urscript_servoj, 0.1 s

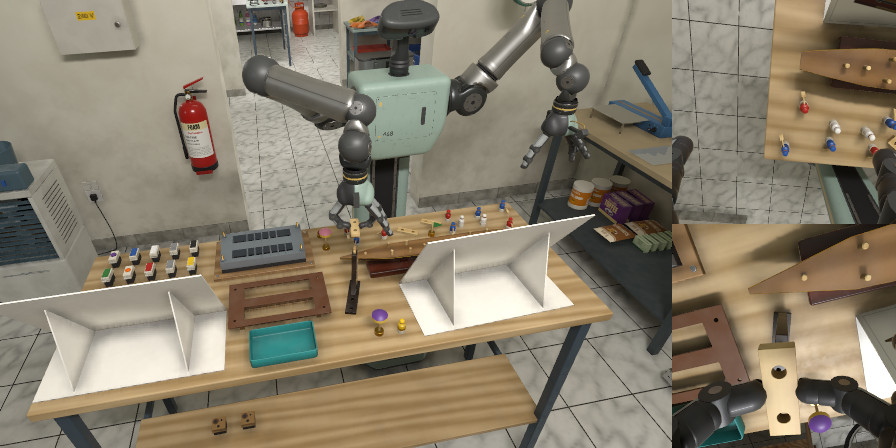R joints 135 40 -127 106 -76 30 70, 513 -259 198, 0 0 -100, 19 98 0, 18, tips 0 -21 128, 23 82 143, 0 15 130, -23 86 141. L joints -7 142 17 121 -61 45 -125, 418 342 266, 0 0 -100, 0 -100 0, 126, tips 0 76 145, 23 -102 129, 0 -74 147, -23 -102 129. Torso joints 680. Base. Camera 1380 -468 850, -80 15 -58, 20 98 -3
servoj([2.3591, 0.6987, -2.2115, 1.8554, -1.3277, 0.5228, 1.2197]) # right
rq_move(219) # right
set_thumb([0.000, -0.021, 0.128]) # right
set_index([0.023, 0.082, 0.143]) # right
set_middle([0.000, 0.015, 0.130]) # right
set_ring([-0.023, 0.086, 0.141]) # right
servoj([-0.1135, 2.4733, 0.3016, 2.1137, -1.0701, 0.7841, -2.1874]) # left
rq_move(0) # left
set_thumb([0.000, 0.076, 0.145]) # left
set_index([0.023, -0.102, 0.129]) # left
set_middle([0.000, -0.074, 0.147]) # left
set_ring([-0.023, -0.102, 0.129]) # left
set_torso([0.680])
set_base([0.000, 0.000, 0.0000])

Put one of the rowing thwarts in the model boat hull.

servoj([2.3602, 0.6869, -2.1706, 1.9369, -1.3110, 0.5250, 1.1965]) # right
rq_move(249) # right
set_thumb([0.000, -0.018, 0.127]) # right
set_index([0.023, 0.082, 0.144]) # right
set_middle([0.000, 0.010, 0.128]) # right
set_ring([-0.023, 0.087, 0.141]) # right
servoj([-0.1146, 2.4732, 0.3019, 2.1137, -1.0695, 0.7833, -2.1868]) # left
set_index([0.023, -0.103, 0.129]) # left
set_ring([-0.023, -0.103, 0.129]) # left
set_base([0.000, 0.000, -0.0001])
